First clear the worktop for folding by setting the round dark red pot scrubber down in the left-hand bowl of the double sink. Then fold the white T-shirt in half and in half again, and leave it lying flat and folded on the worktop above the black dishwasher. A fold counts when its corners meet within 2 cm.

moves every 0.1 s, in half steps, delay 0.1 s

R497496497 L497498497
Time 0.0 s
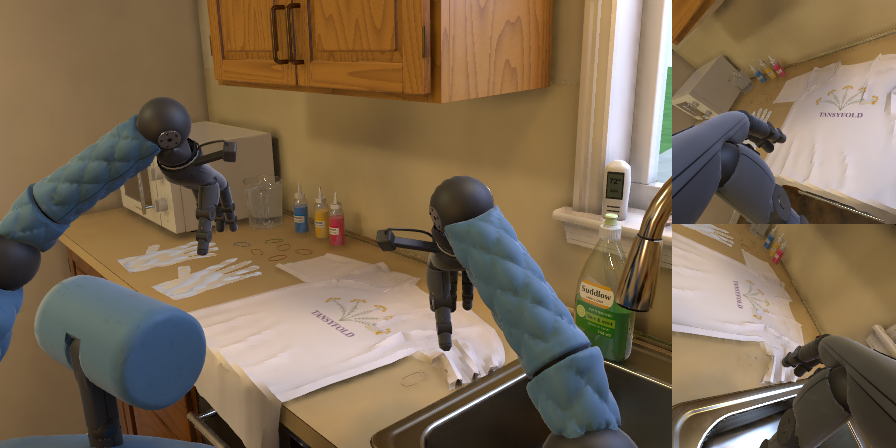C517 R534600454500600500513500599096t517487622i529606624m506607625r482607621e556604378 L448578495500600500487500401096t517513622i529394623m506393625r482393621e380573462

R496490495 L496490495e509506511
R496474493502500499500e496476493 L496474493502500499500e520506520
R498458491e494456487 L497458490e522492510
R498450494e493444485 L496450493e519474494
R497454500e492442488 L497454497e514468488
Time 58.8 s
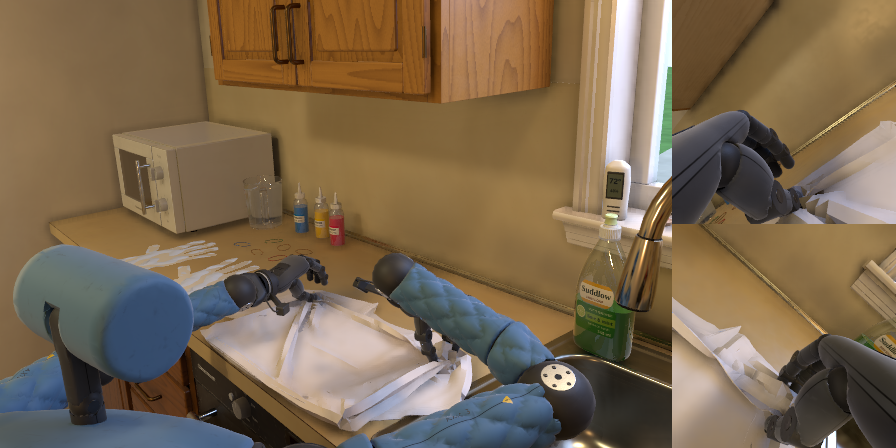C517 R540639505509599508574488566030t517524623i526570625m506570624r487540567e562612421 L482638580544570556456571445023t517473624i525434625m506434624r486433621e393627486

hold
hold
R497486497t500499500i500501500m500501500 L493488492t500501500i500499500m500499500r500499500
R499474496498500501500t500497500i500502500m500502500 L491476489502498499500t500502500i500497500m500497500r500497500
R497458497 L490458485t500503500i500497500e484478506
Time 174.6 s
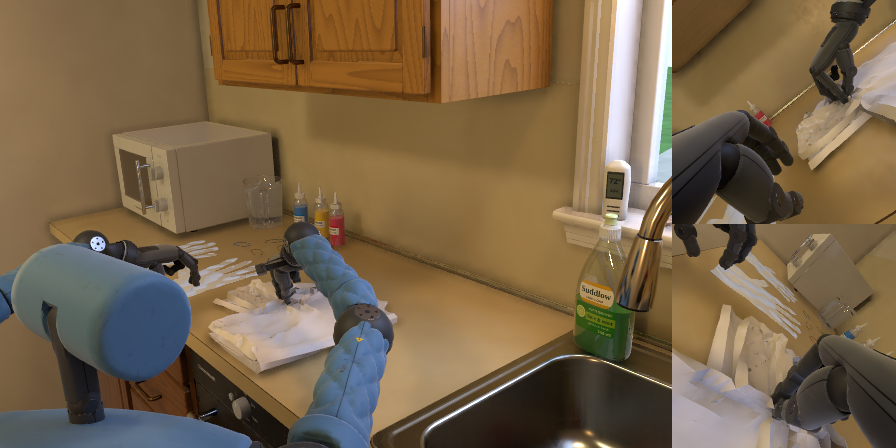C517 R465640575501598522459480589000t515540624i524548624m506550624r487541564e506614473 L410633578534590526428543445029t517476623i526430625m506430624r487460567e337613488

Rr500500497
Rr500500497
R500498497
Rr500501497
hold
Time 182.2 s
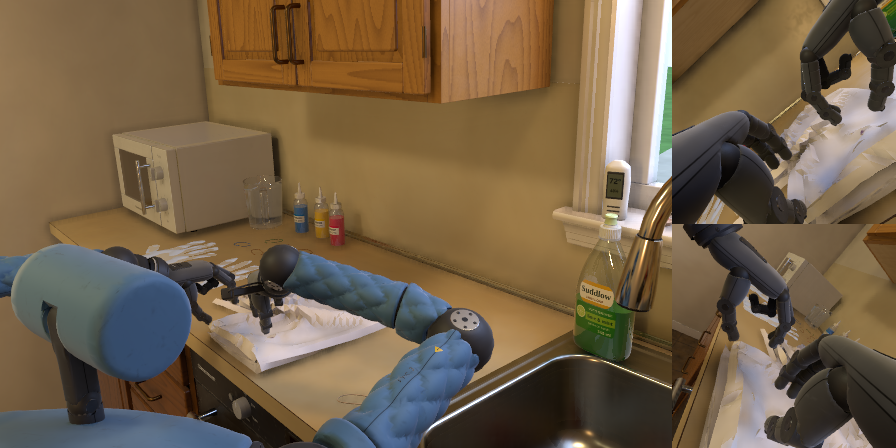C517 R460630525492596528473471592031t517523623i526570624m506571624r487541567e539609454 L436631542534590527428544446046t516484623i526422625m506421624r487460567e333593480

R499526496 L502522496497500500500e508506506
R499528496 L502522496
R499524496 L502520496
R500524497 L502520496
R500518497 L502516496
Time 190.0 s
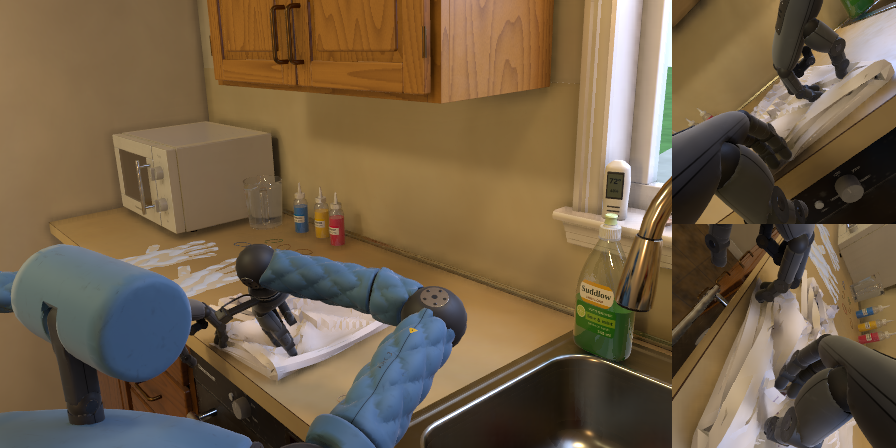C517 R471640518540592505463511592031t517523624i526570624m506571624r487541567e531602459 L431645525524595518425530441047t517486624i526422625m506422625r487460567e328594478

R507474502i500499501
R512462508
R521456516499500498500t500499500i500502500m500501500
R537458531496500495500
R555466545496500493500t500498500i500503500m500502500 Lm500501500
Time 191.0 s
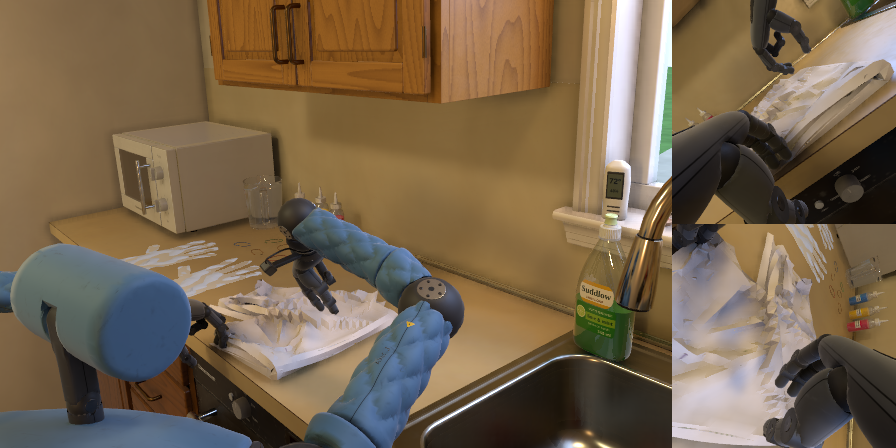C517 R494629538546589499463520591036t517521624i526573625m506573624r487541567e529599459 L431645525524595518425530441047t517486624i526422625m506422625r487460567e328593478

R577512556 Lm500501500
R569516549 Lm500500501
R555518540 Lm500499500
R536522524 Lm500500499
R520522512 Lm500500499
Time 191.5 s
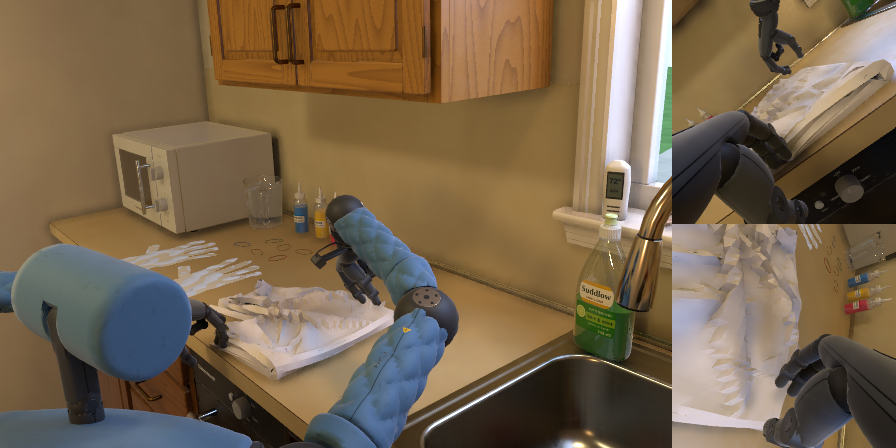C517 R512632551547588499463520591036t517521624i526573625m506573624r487541567e528603461 L431645525524595518425530441048t517486624i526422625m506421625r487460567e328593478

R510522505 Lm500501500
R506522500
R502518499
R502510499
R500504497
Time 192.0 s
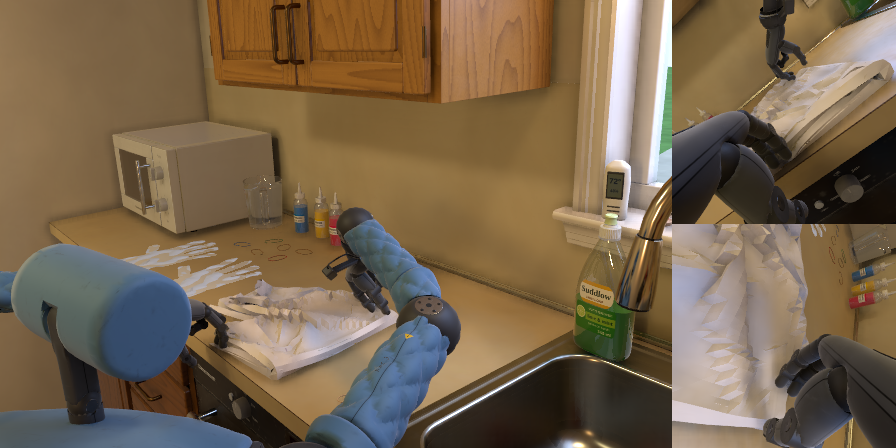C517 R515639553547588500463520591036t517521624i526573625m506573624r487541567e529607462 L431645525524595518425530441048t517486624i526422625m506421624r487460567e328593478

hold
Lm500501501
R499498498i500501500
hold
Lm500501500
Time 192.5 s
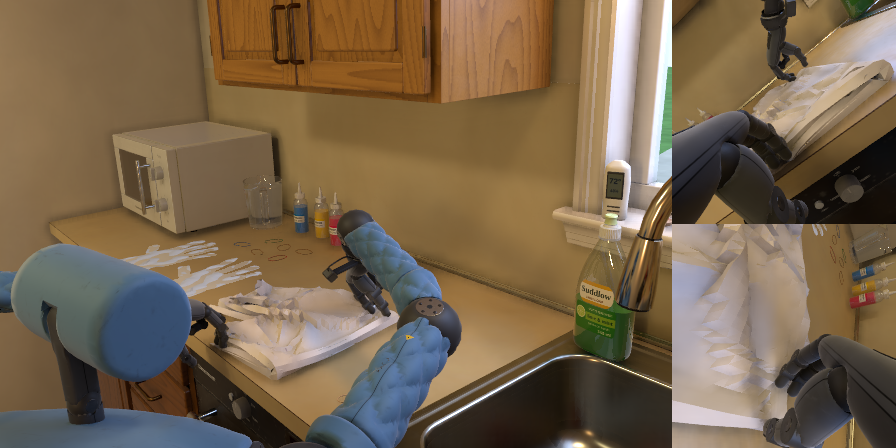C517 R515640553547588500463520591036t517521624i526572625m506573624r487541567e529607461 L431645525524595518425530441048t517486624i526422625m506421625r487460567e328593478

hold
R500496497
R500496494
R503496492
R507498489i500501500
R508498488
R510498487e508498493
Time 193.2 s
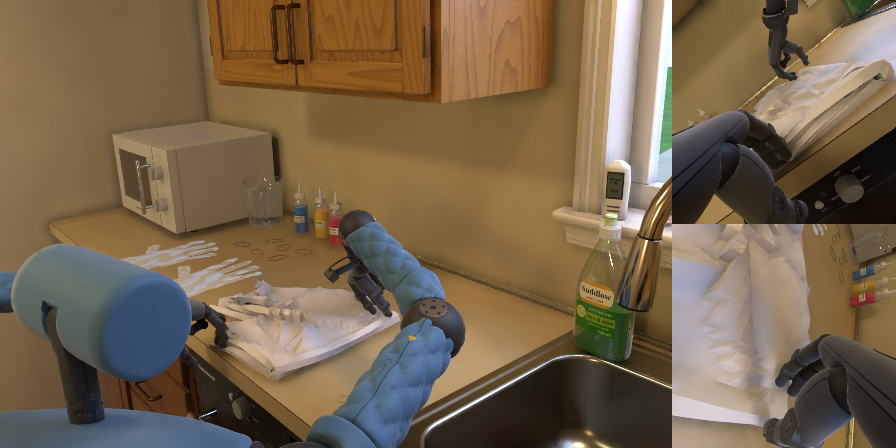C517 R516639552547588500463520591037t517521624i526574625m506573624r487541567e531607460 L431645525524595518425530441047t517486624i526422625m506422625r487460567e328593478

R510498487e508498493 Lm500500499
R508498488e504502499
R508500491e501502502
R506498492i500499500 Lm500501500
R505498490
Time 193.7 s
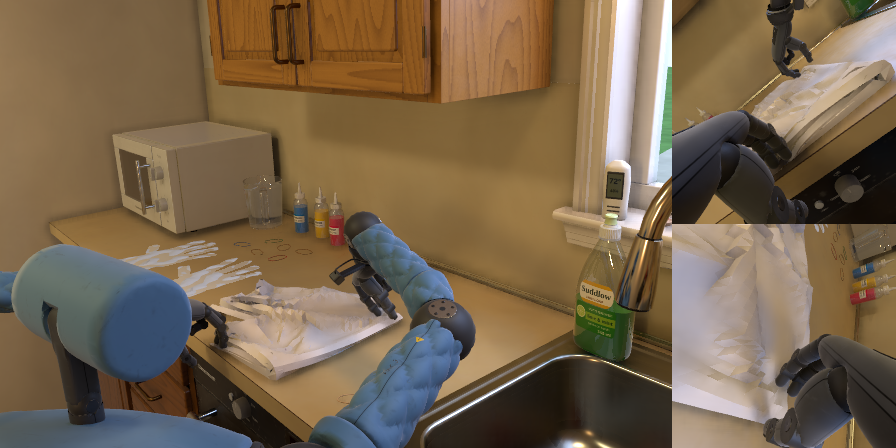C517 R519640550547588500463520591037t517521624i526574625m506573624r487541567e534607458 L431645525524595518425530441048t517486624i526422625m506421624r487460567e328593478

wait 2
Ri500499501
hold
Lm500501501
Ri500499500
Ri500499499
hold
R502500496 Lm500501500
R503498492
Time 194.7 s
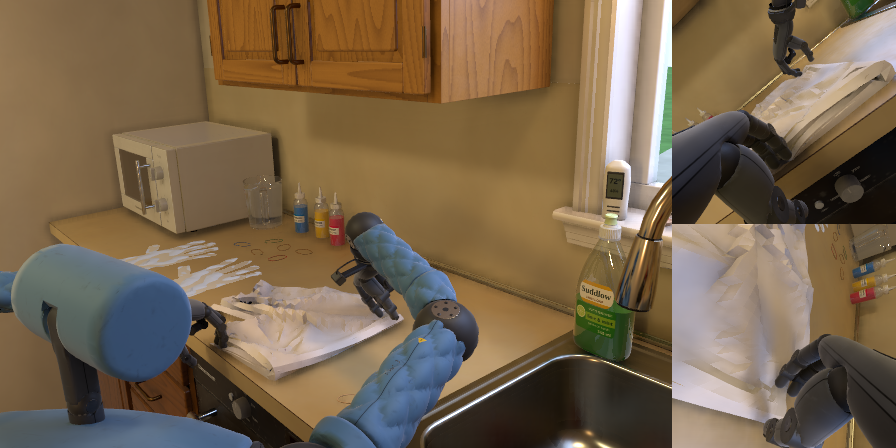C517 R519640549547588500463520591036t517521624i526573625m506573624r487541567e534607458 L431645525524595518425530441048t517486624i526422625m506421625r487460567e328593478

R507498489
R507498489
R505498490
R503498492
R503498495
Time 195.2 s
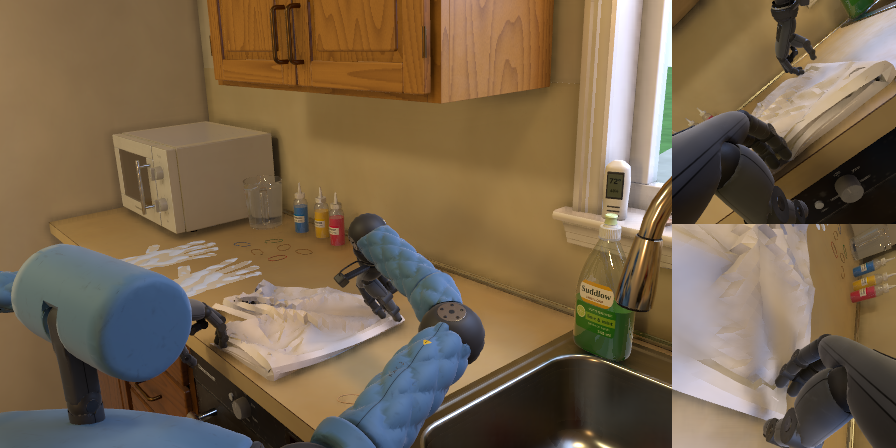C517 R521640547547588500463520591036t517521624i526573625m506573624r487541567e536607456 L431645525524595518425530441047t517486624i526422625m506422625r487460567e328593478

R502498496
Lm500501499
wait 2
Lm500501500
Ri500501500
R499492498 L499496498
R499484498 L499490498
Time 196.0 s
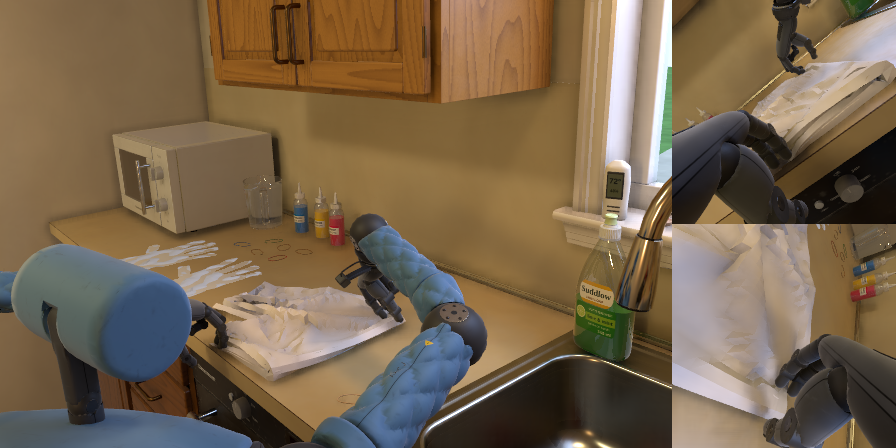C517 R521640547547588500463520591036t517521624i526573625m506573624r487541567e537607456 L431645525524595518425530441048t517486624i526422625m506421624r487460567e328593478

R496476498 L499480496
R490466498 L499470496
R477464501503500503500 L499466496m500499500
R461470504504500505500 L499468498
R444478506505500503500 L500470500i500499500
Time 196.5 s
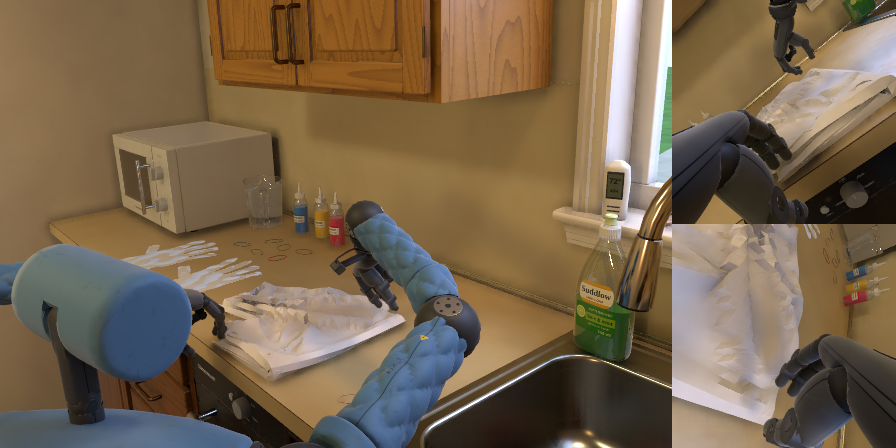C517 R516633548546589501463518591036t517521624i526573625m506573624r487541567e534604457 L431638525523596518425529441047t517486624i526422625m506422624r487460567e328591477

R428484509507502505500 L503474500e509488498
R420488511508502506500 L504478499
R417492511509500508500e464494523 L503480500
R421494510508500506500e463492521 L503482500
R428494509508500506500 L503482500
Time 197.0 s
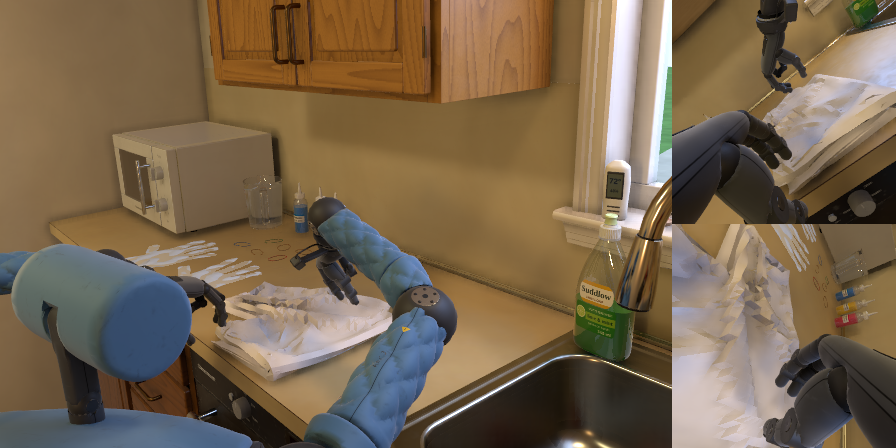C517 R496630551541591507463510592036t517521624i526574625m506573624r487541567e526602462 L432633526523596518425529441048t517486624i526421625m506421624r487460567e329588476

R444496508507500505500 L503486500
R461496504504500505500 L502490499
R479496500
L500496497
hold
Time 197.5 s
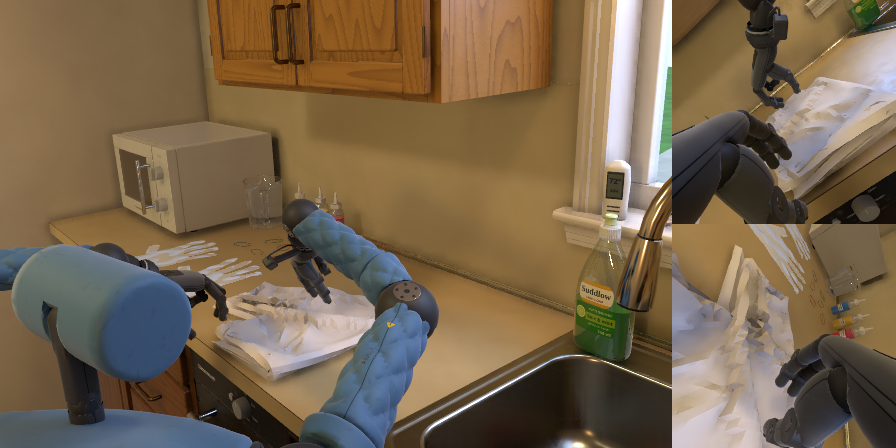C517 R486630553538592510463505593036t517521624i526574625m506573624r487541567e521602464 L432631526523596518425529441048t517486624i526421625m506421624r487460567e330587476

R500498497
hold
R497500500502500499500 L503502503
R495504504505500496500 L508508509i500499500m500499500
R491510508508500493500 L513518515t500503500i500497500m500497500
R488514510509498492500 L518524521t500501500i500499500m500499500
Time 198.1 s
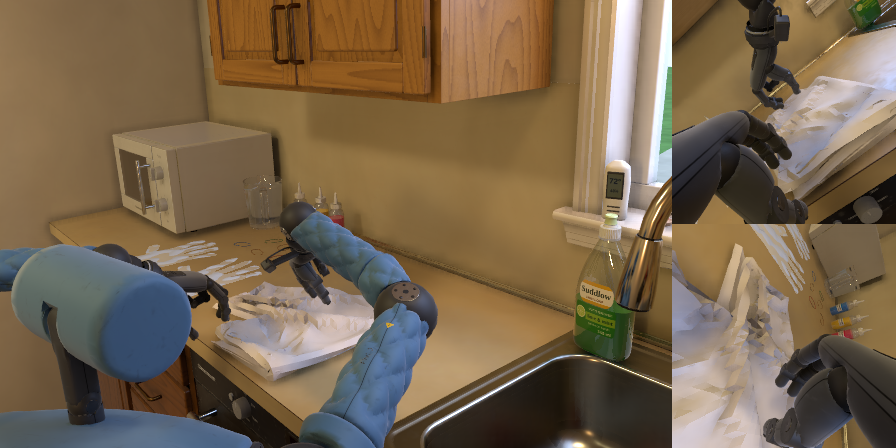C517 R485631554540591512463504593036t517521624i526574625m506573624r487541567e521602465 L434633529523596518425529441049t517486624i527420625m506420624r487460567e332589477

R488520510509498492500 L517528520502502499500t500503500i500497500m500497500
R492522509508500493500 L510530512
R494522505505500496500 L501530504e508512509
R496522501 L493526495
R500518500502500499500 L491520492
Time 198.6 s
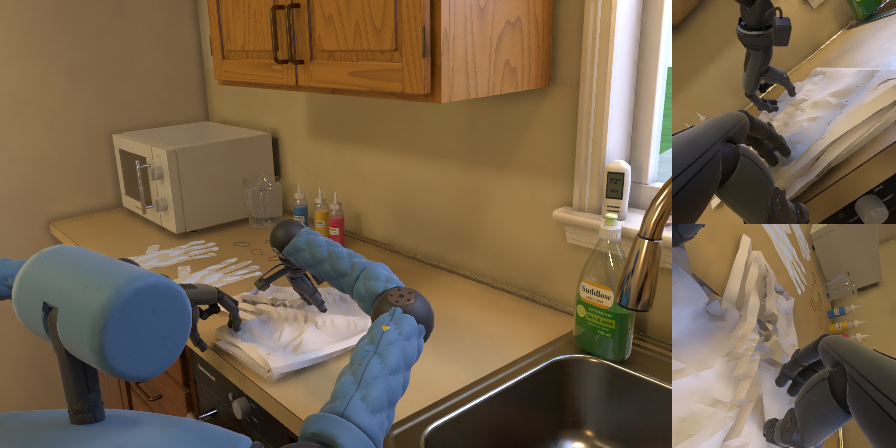C517 R483638557544588517463500593036t517521624i526574625m506573624r487541567e520605466 L436642532524595518424530442054t517489624i527418625m506418624r487460567e334592480

R502514499 L489516491
R502510499 L492510491
R502504499 L495506494
R500500497
L499500496
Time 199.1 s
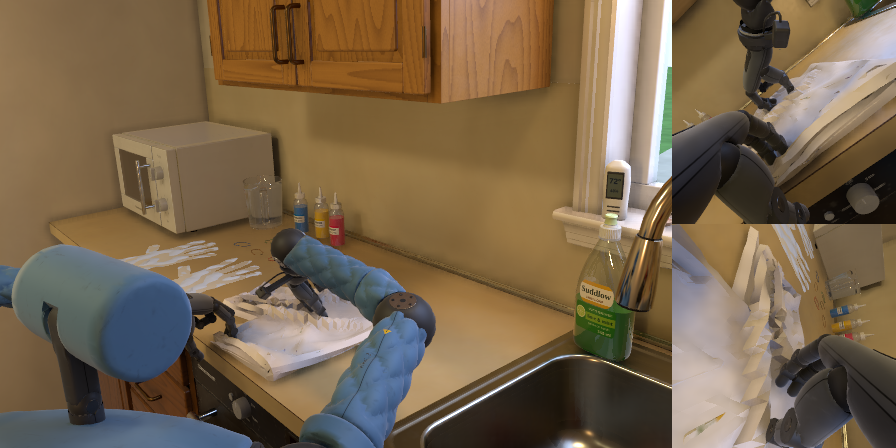C517 R484640557545588518463500593036t517521624i526574625m506573624r487541567e521607466 L434645531524595518424530442055t517489624i527417625m506417624r487460567e332593480

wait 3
Li500501500m500501501
hold
hold
Lm500501500
hold
R502498499 L500500497
R504498502
R510498505 Lm500501499
R513498510
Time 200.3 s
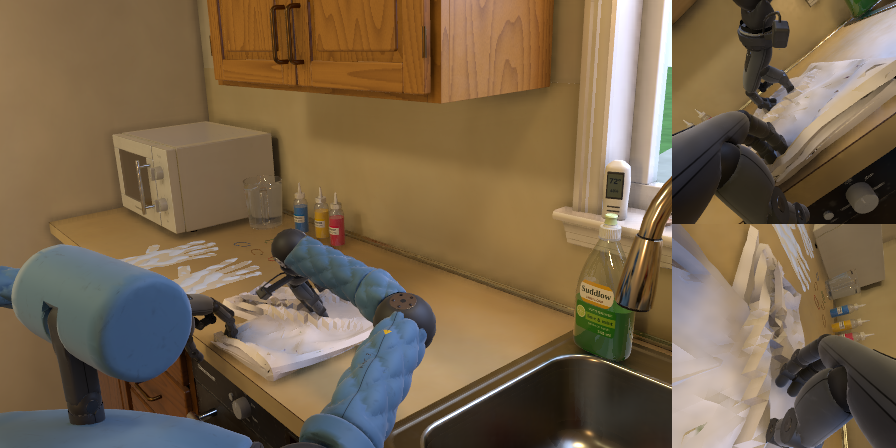C517 R484641558545588518463500593036t517521624i526574625m506573624r487541567e521607466 L434645531524595518424530442055t517489624i527417625m506417625r487460567e332594480

R518498511
R516498510
R516498510i500499500 Li500502500
R516498510
R514498507
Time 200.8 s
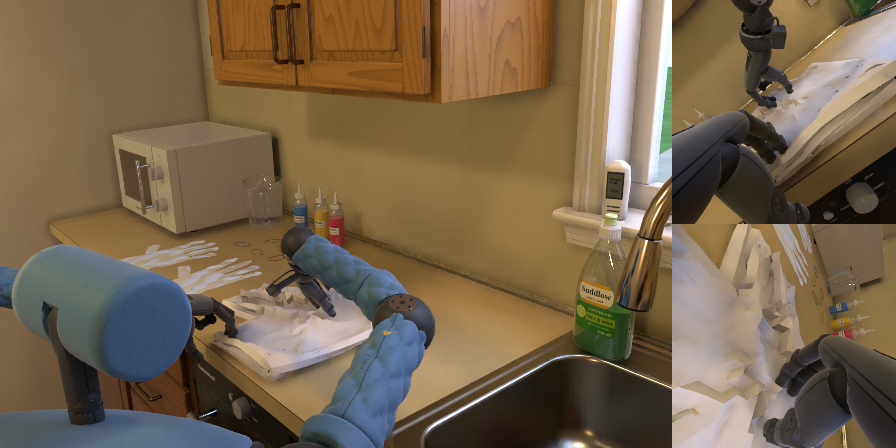C517 R488641561545588518463500593036t517521624i526573625m506573624r487541567e520608467 L434645531524595518424530442055t517489624i527417625m506417624r487460567e332594480

R508498503
hold
Li500501500
Ri500501500
hold
Lm500501501
R500496497
R500490497e493494501
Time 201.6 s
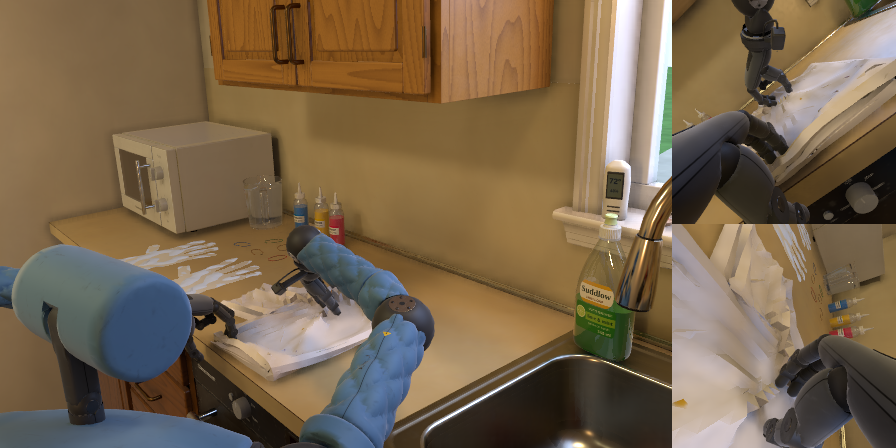C517 R490641562545588518463500593036t517521624i526573624m506573624r487541567e520608467 L434645531524595518424530442055t517489624i527418625m506417624r487460567e332594480

R502482499i500501501e492490499
R503470500
R507460502
R516458507503500497500i500499499 Lm500501499
R526464515503500495500
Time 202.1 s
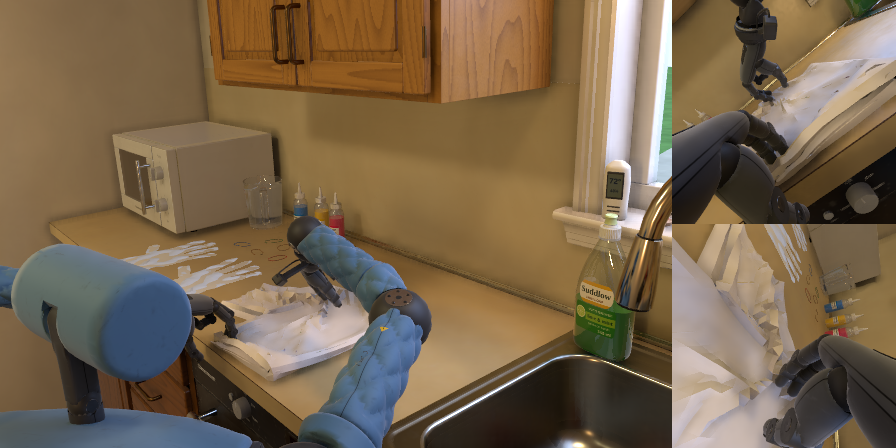C517 R492634563545588518462500593037t517521624i526574625m506573624r487541567e519604467 L434645531524595518424530442055t517489624i527418625m506417625r487460567e332593480

R528474518503500495500
R523482515502500496500
R516488507502500496500
hold
hold
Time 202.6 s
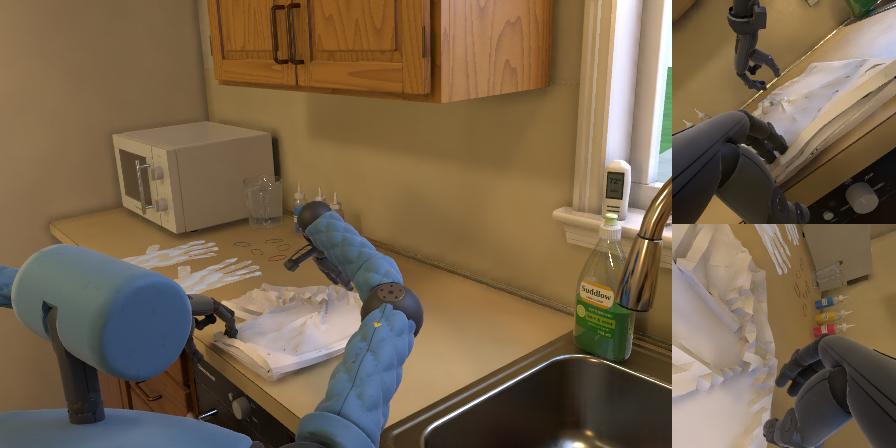C517 R498629567548585520462500593036t517521624i526573624m506573624r487541567e516603467 L434645531524595518424530442055t517489624i527418625m506418624r487460567e332593480

hold
hold
R494504505
R488510513502498499500
R483516520502496496500
R484518519502496496500 Lm500501501
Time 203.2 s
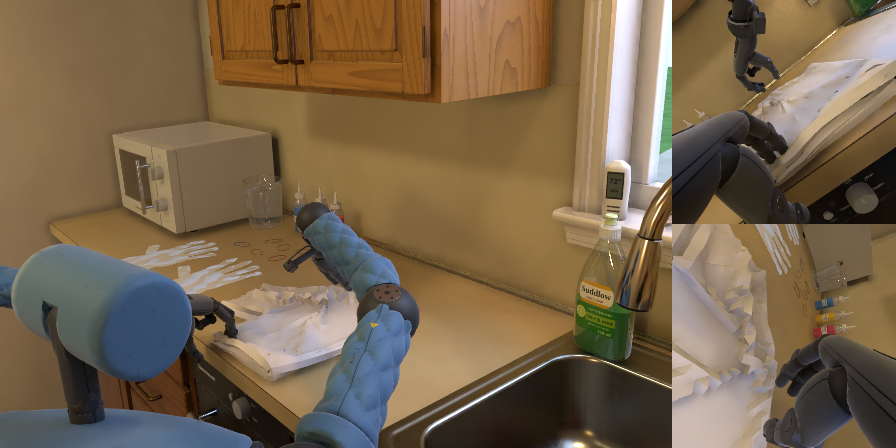C517 R496631569549585520462500592036t517521624i526573624m506573624r487541567e514604468 L434645531524595518424530442055t517489624i527418625m506418624r487460567e332593480

R490522513
R498524507502498499500
R504522505
R507520502
R507516502
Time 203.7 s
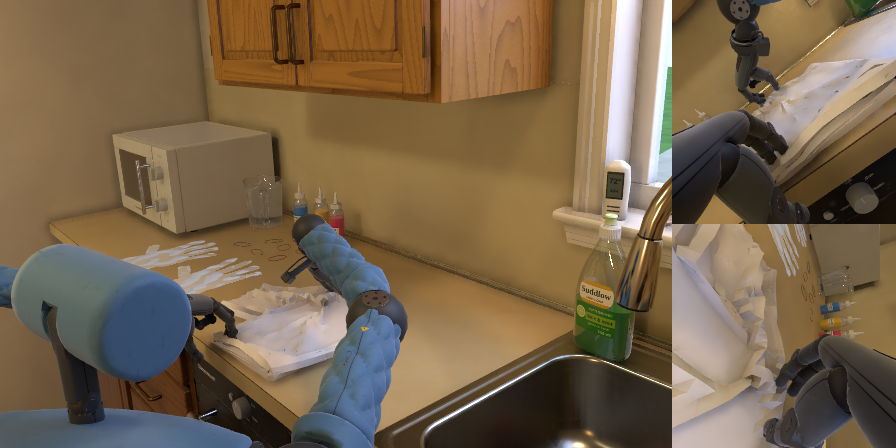C517 R495637573550584522460500592036t517521624i526573624m506573624r487541567e511608470 L434645531524595518424530442055t517489624i527418625m506418625r487460567e332593480

R507512502 Lm500500499
R508508503
R511504504
R508500503
R506498500
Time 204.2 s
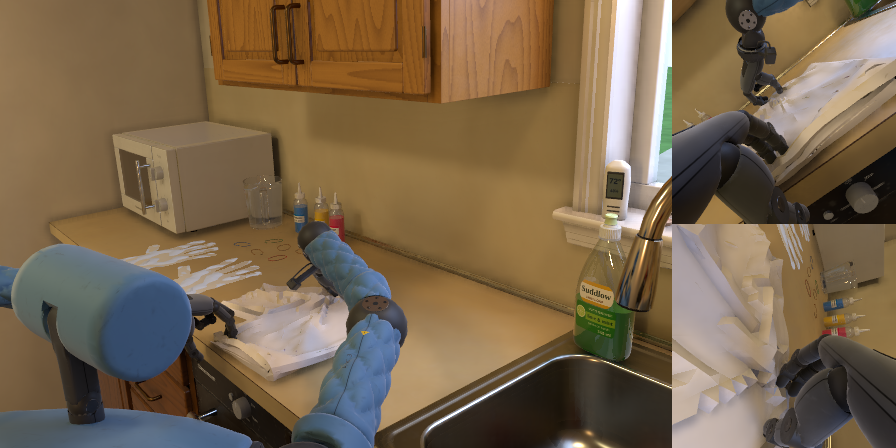C517 R497641575550584522460500592036t517521624i526573624m506573624r487541567e510610471 L434645531524595518424530442055t517489624i527418625m506417624r487460567e332593480

Ri500500501
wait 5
R502496496
Lm500501501
R500498494
R500498494
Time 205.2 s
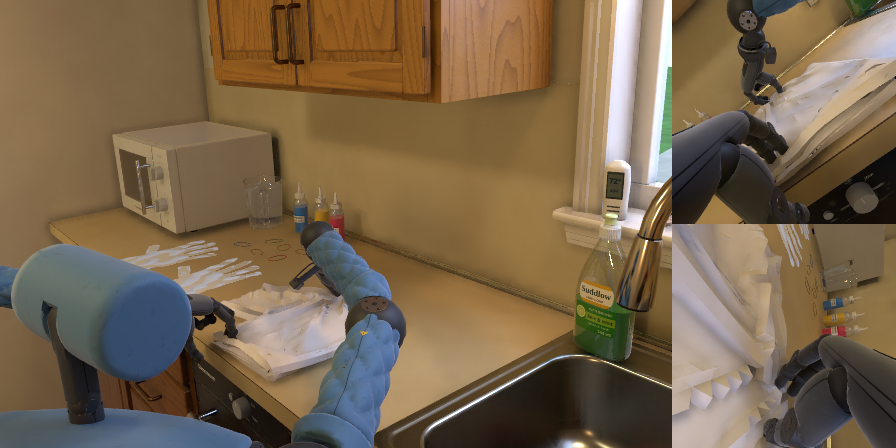C517 R498641576550584522460500592036t517521624i526573625m506573624r487541567e510610471 L434645531524595518424530442055t517489624i527418625m506417625r487460567e332593480

Lm500501500
hold
L500494497
R499498496 L500482497
R499500496 L500466497501500502500
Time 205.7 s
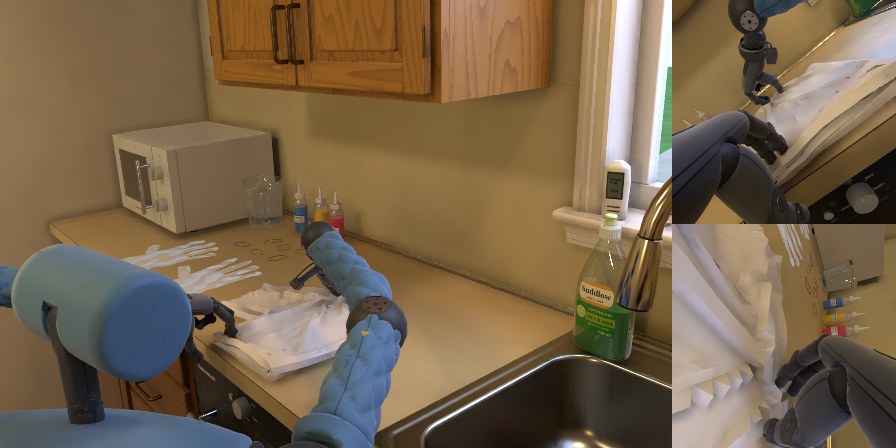C517 R498641576550584522460500592036t517521624i526573625m506573624r487541567e511610471 L434644531524595518424530442055t517489624i527418625m506418625r487460567e332593480

L500452497i500499500m500500499
L502450506502500506500t500499500i500501500
Ri500500499 L505456522506498510500
L514466538509496516500i500501500e551478507
L520478557512496524500t500492500i500504500m500504500r500500499e573482514
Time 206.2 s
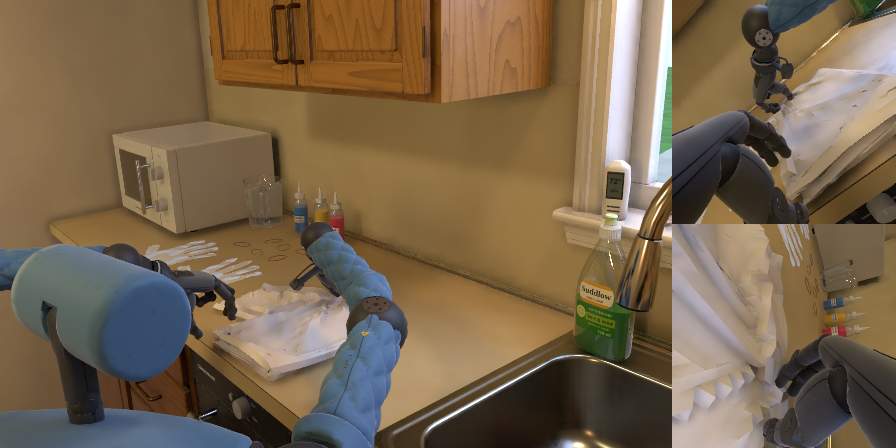C517 R498641576550584522460500592036t517521624i526573624m506573624r487541567e511611471 L435633536516596522423526442053t517488624i527419625m506418624r487460567e338587479

L524488569516496528500t500498500i500502500m500502501r500499500e584492518
L526494573518496530500t500496500i500504500m500504501r500500501e591502520
L524496574516494531500t500496500i500505500m500505500r500500501e597510517
R499496496 L524496574518494530500m500505500e602516515
L524500574518494530500t500496500i500505500m500506500e605528512
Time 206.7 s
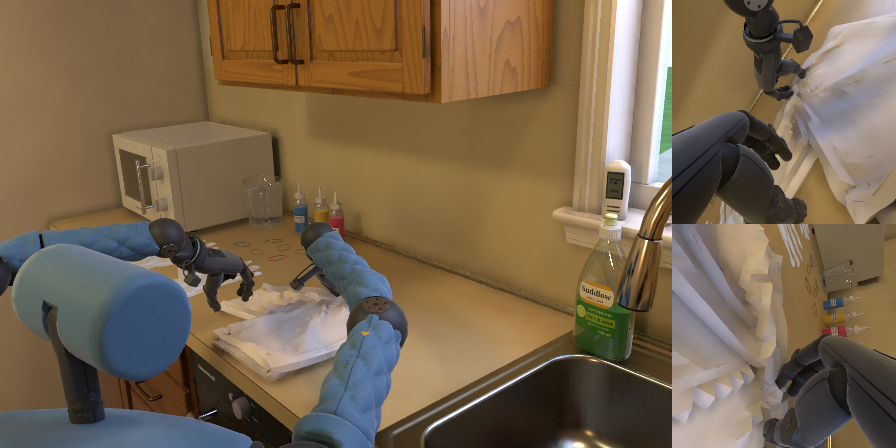C517 R498641576550584522460500592036t517521624i526573624m506573624r487541567e511611471 L441631556488593535420512441040t517482624i526425625m506424625r487460567e362587483

L523500570516496528500t500496500i500504500e606536507
L520506557514496522500t500498500i500502500m500502500r500500499e593546507
L515518545511498516500t500488498i500506499m500506498r500500498e574558510
L509526532508498509500t500499500i500501500m500501500r500500499e550556510
L504532520t500492498i500505499m500505499r500500499e532550510
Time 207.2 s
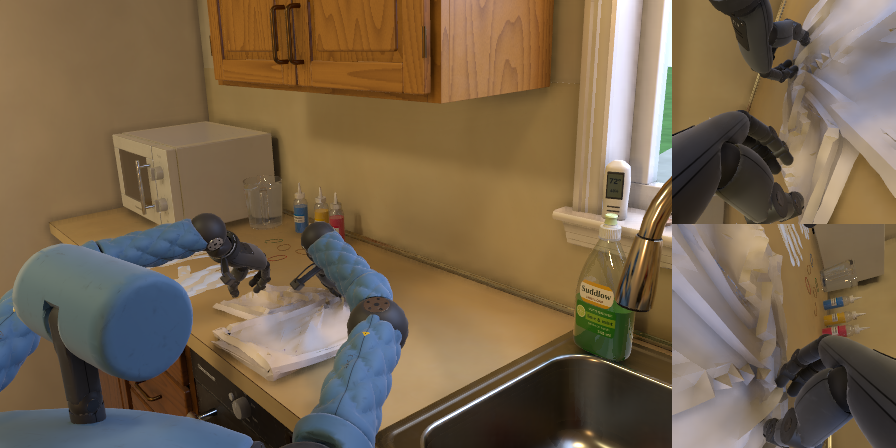C517 R498641576550584522460500592036t517521624i526573624m506573624r487541567e511610471 L445634572470585543420503440025t517473623i526431624m506431624r487460566e382597485

L502530511503500500500t500504501i500498501m500498501r500500501e518540508
L501524504i500498500e509532508
L499516498e504526507
L497512497i500499500
hold
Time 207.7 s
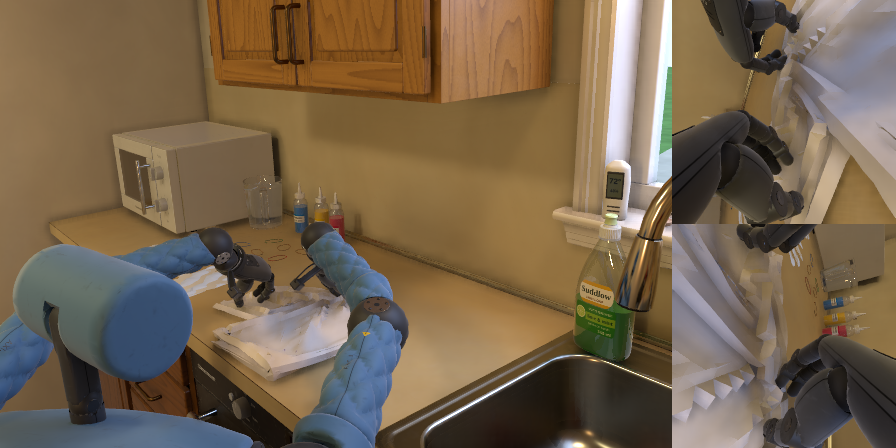C517 R498641576550584522460500592036t517521624i526573624m506573624r487541567e511610471 L446641574470585544420503440031t517477624i526429624m506429625r487460567e383603487

hold
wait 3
L496498495
L495498494
R496496495
hold
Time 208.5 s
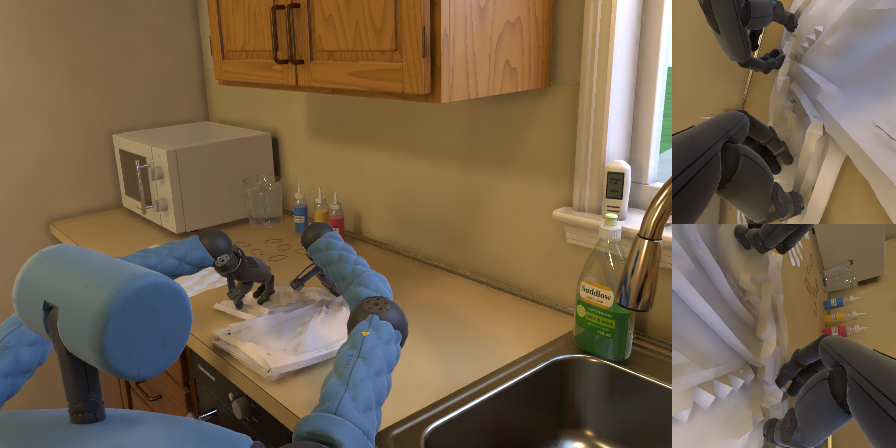C517 R498641576550584522460500592036t517521624i526573624m506573624r487541567e511610471 L446641574470585544420503440031t517477624i526429625m506429625r487460567e383603487

hold
hold
R499498496 L496498495
L493498495e501516504
L489498493e492516507
L485500492e488512508
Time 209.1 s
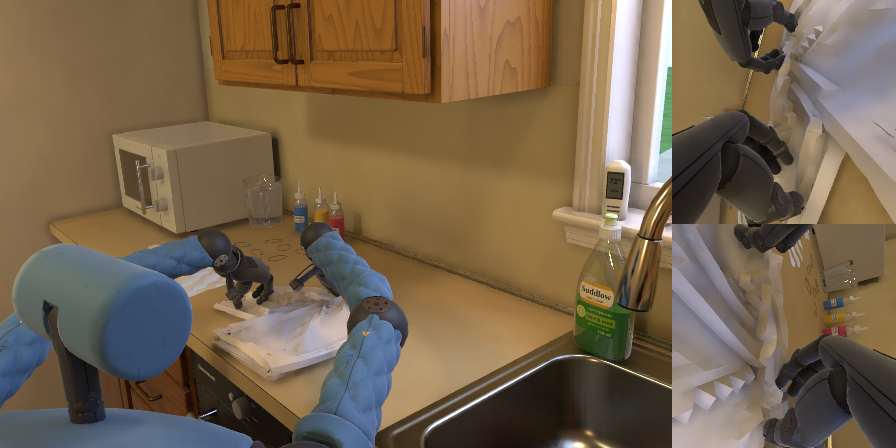C517 R498641576550584522460500592036t517521624i526573624m506573624r487541567e511610471 L445641574470585544420503440031t517477624i526429625m506429625r487460567e382604487

L484498490
L482496492
Ri500500501 L484496490
L487496490
L491498492
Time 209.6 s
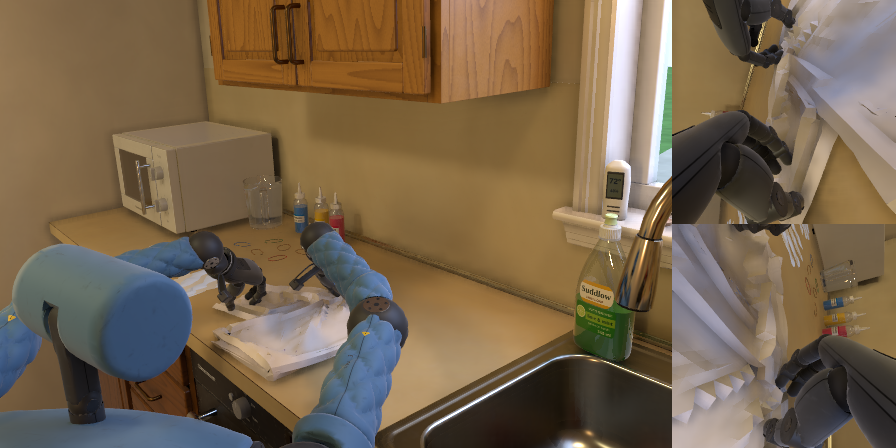C517 R498641576550584522460500592036t517521624i526573625m506573624r487541567e511610471 L441641572470584544420503440031t517477624i526429625m506429625r487460567e375603489

L493498495
Ri500500499 L495498497
hold
hold
hold
hold
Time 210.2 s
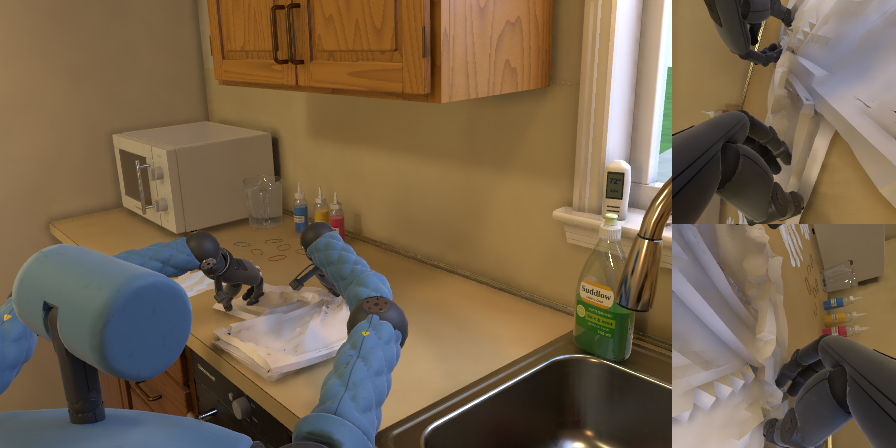C517 R498641576550584522460500592036t517521624i526573624m506573624r487541567e511610471 L440641572470585544420503440031t517477624i526429625m506429625r487460567e374603489

hold
hold
L500498497
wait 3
R499498496i500500501
L497498497
L493500495
L491500492
L488498492
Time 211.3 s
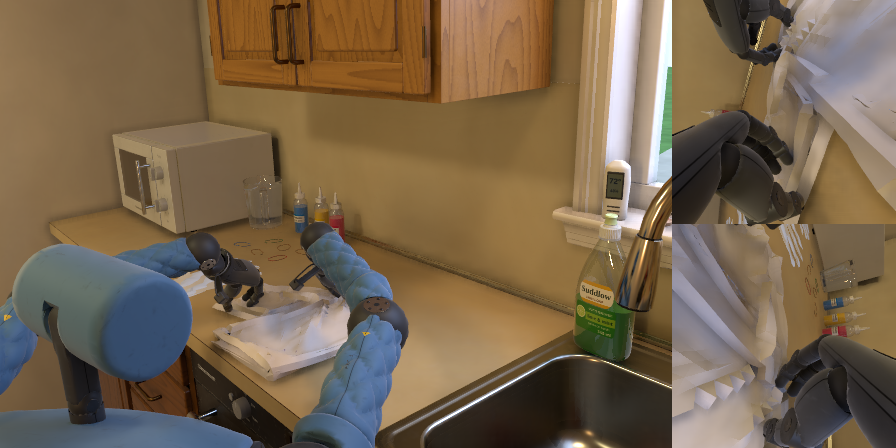C517 R498641576550584522460500592036t517521624i526573625m506573624r487541567e511610471 L440642572470585544420503440031t517477624i526429625m506429625r487460567e373603489

Ri500500499 L486498493
L485498492
L488498492
L489498493
L492496497
